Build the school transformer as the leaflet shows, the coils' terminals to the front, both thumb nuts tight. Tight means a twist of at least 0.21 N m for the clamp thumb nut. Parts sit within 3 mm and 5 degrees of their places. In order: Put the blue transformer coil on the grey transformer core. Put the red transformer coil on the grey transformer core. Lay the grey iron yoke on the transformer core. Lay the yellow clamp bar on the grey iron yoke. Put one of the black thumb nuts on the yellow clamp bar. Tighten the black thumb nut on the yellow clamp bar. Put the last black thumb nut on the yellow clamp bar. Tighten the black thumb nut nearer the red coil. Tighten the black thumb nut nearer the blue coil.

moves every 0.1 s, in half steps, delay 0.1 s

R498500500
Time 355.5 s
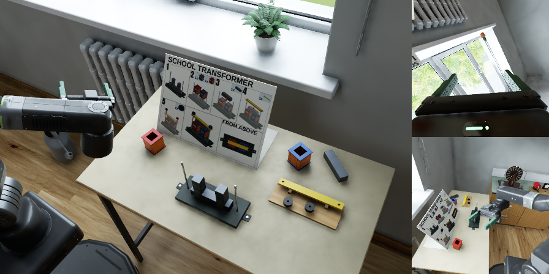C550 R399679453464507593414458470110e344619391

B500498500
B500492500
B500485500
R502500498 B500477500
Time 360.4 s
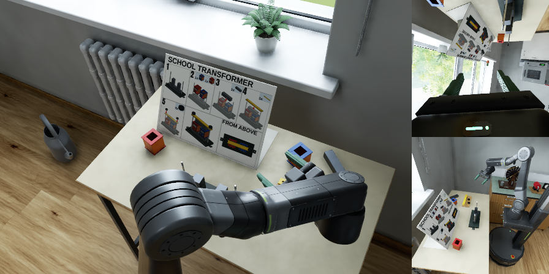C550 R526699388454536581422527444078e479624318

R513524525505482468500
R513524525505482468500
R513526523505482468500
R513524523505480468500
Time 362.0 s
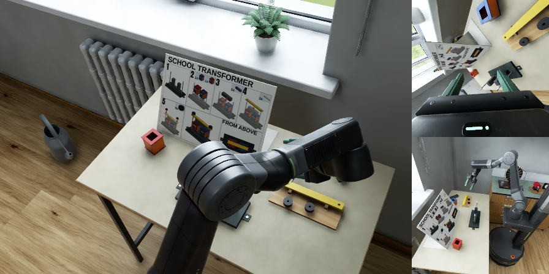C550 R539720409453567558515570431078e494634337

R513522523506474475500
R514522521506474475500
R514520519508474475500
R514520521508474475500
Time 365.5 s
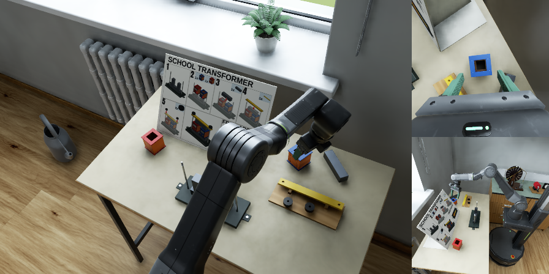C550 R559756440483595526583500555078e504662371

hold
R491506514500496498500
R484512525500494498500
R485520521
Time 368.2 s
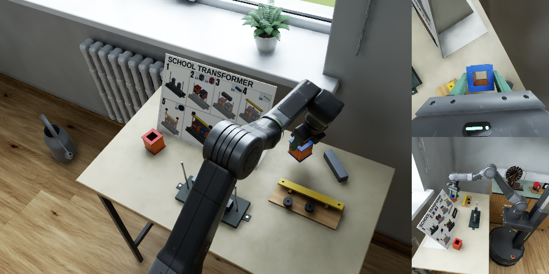C550 R556752446482595525582500557058e501662373

hold
hold
R493476496500504500500
R486458491500512500500
R482448488500522498500
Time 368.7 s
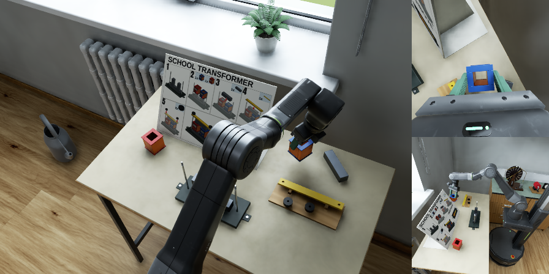C550 R555749446483595526583500555058e499658371

R484452490500530500500
R486450491500534500500
R486450489500536500500
R482450488500536500500
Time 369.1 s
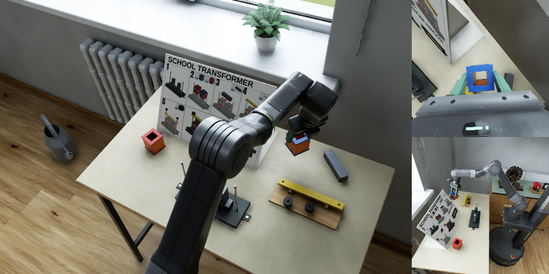C550 R552740444489595528593500537058e494652367

R482452488500536500500
R482454488500536500500
R481456486500536500500
R479460485500536500500
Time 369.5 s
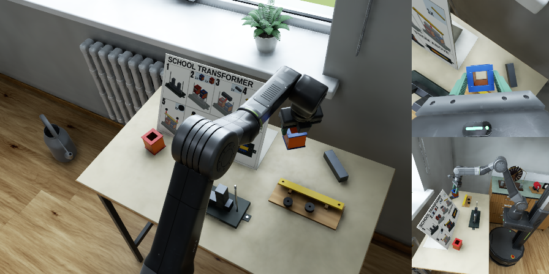C550 R548729441498595530600500507058e486642360

R477462485500536500500
R475466484500536500500
R473468482500536500500
R472472479500536500500
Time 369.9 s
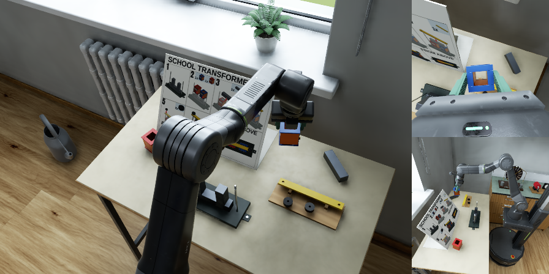C550 R543722438507595530598500479058e478636355

R470474477500536500500
R468478477500536500500
R466480476500536500500
R464484476500536500500
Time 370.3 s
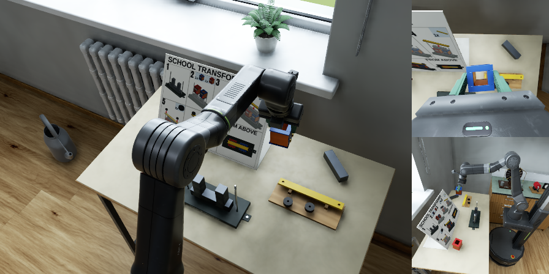C550 R537718434514595527589500455058e473632351

R462486475500536500500
R461490473500536500500
R461492471500536500500
R459494471500536500500
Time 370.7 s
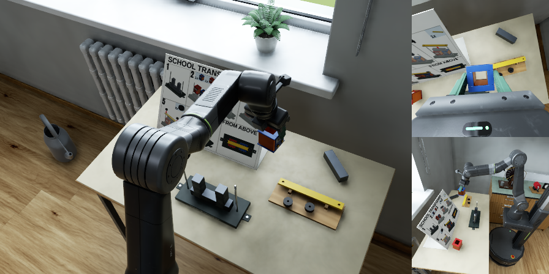C550 R529715429521595522574500432058e466628345

R457496470500536500500
R457498470500536500500
R457496470502538500500
R455496470502538500500
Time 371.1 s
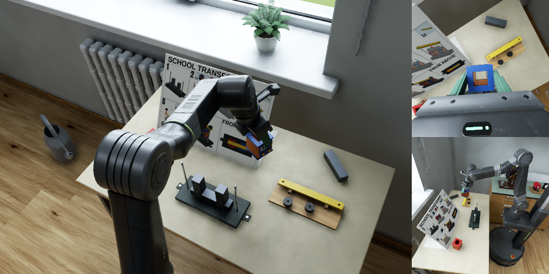C550 R519715422527595515549500413058e459625339

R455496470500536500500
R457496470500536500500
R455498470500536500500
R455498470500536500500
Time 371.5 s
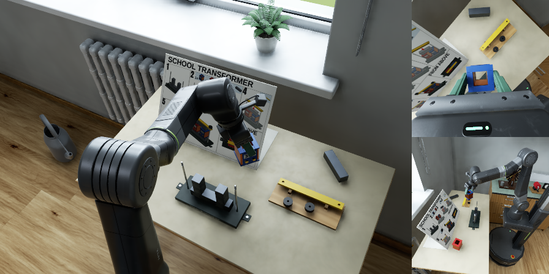C550 R509715416530595507522500402058e455623335

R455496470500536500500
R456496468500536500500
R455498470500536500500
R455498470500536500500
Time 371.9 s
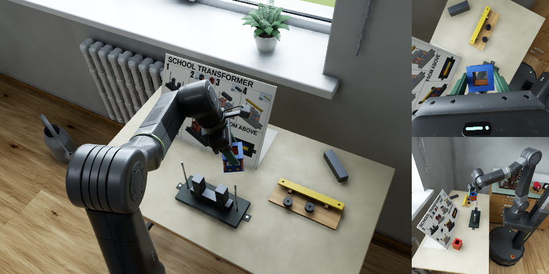C550 R500715409531595498494500400058e452622331

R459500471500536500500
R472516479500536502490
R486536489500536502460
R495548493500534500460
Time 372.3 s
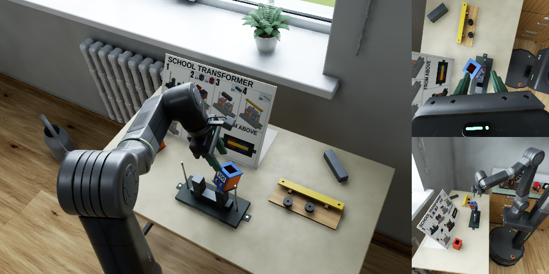C550 R492716405530595491470500404048e450622331

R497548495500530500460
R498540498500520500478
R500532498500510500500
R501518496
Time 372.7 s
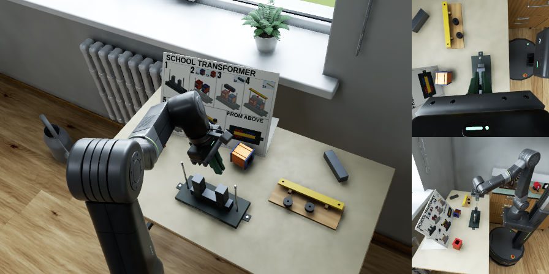C550 R492727404527595484450500413005e451624338

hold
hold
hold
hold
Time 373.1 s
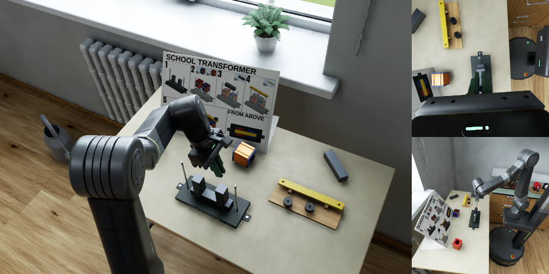C550 R492729404527595484449500414005e452624340

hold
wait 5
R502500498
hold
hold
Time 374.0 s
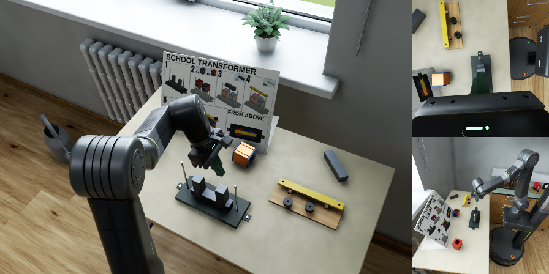C550 R492729404527595484449500414000e452624340

hold
R510508508505502505540
R522520519508502512540
R529528529512500521540
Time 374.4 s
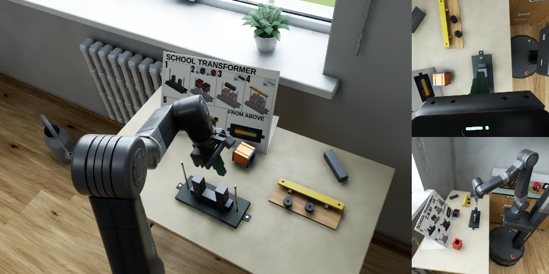C550 R494731406523596486448500414000e453625342

R531532535517500526540
R533532536520502531540
R533532536522502531538
R535532538522502531500
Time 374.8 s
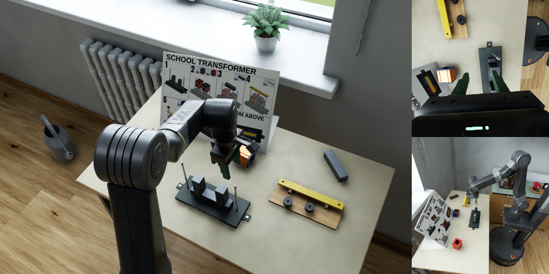C550 R501739414501600500448500415072e462628348

R535532538520502531500
R535532538520500531500
R533530536522500531500
R533528536522502531500
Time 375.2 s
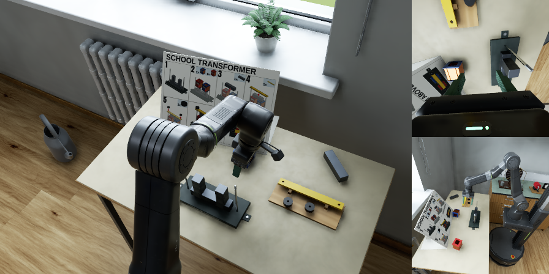C550 R509746423477596516447501415073e475635356

R533528536520502531500
R535528538519502533500
R535528538519502533500
R535526536522502531500
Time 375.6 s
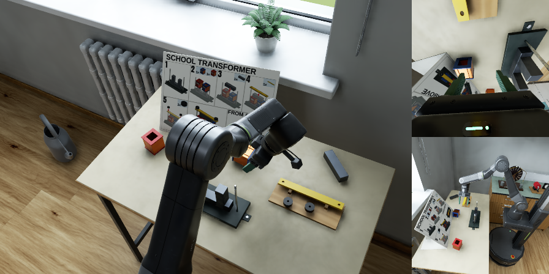C550 R516752431457586528445500416073e486643361

R533526536522500531500
R530524533520500531500
R522524531516502528500
R507520526512502519500
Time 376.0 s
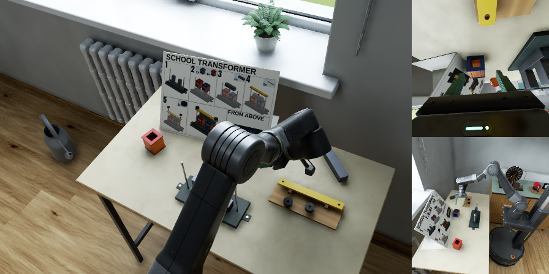C550 R523758439439569540445500416073e501657367

R492518517508502512500
R490508508505502505500
R496502501
hold
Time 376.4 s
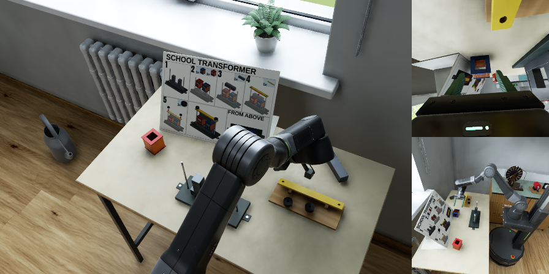C550 R523761442435562544444500417073e506663370

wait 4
R496498499
hold
hold
hold
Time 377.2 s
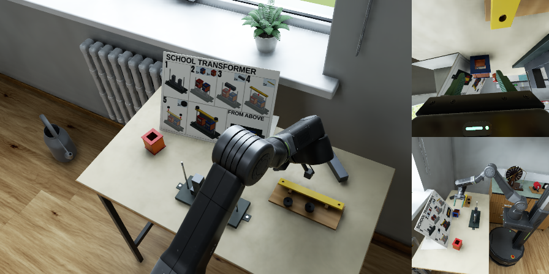C550 R523761442435562544444500417073e506663370

R486512507500498500500
R474526517
R471528518498498500500
R474522515
R477518511
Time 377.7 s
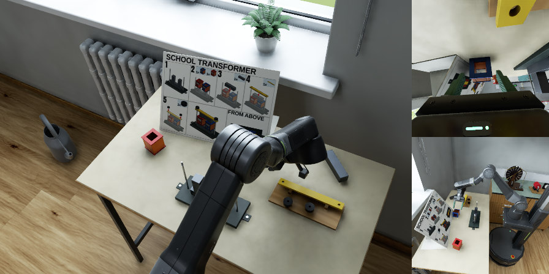C550 R518766446434562543445500416073e505666374

R481516510
R484514509
R486512507
R491506504
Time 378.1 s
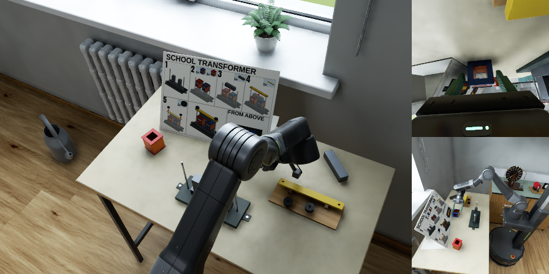C550 R514769448434562543445500416073e504667376

hold
hold
R498498500500500500460
R498498500500500500460
R498500500500500500460
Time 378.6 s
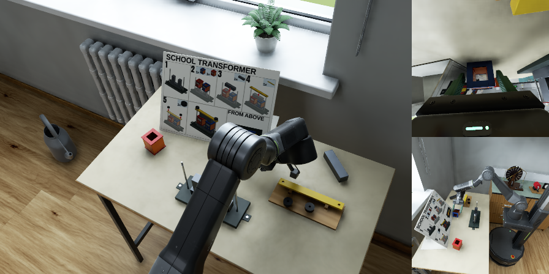C550 R513770449434562543445499416073e503668377

R500500498500500500460
R500500498500500500490
R498500498500500500490
R498496498500500500490
R497486495
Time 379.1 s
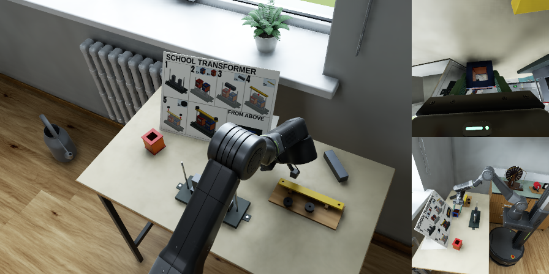C550 R513770449434562543445499416058e503668377

R494472490
R489458483
R487450477
R489456477
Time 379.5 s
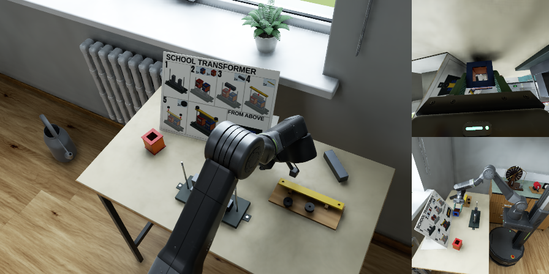C550 R512764446434562542445499416058e500661373

R490470481
R494484490
hold
hold
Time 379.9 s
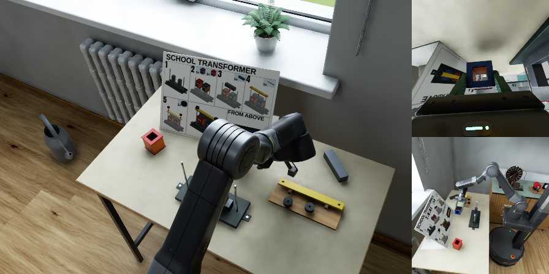C550 R510759443434562542445499416058e499658371

hold
R494496499497500493500
R490494498491500486500
R488494497486502481500
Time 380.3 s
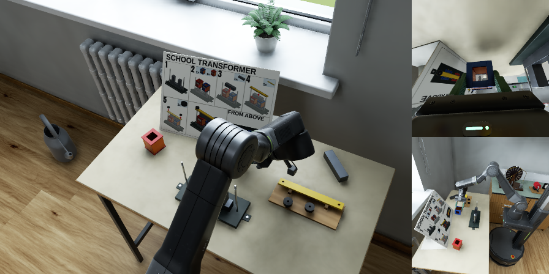C550 R509759443438567540445499416058e496656371

R493496496483502476500
R493496496480502471500
R493494496480502471500
R491496494480502471500
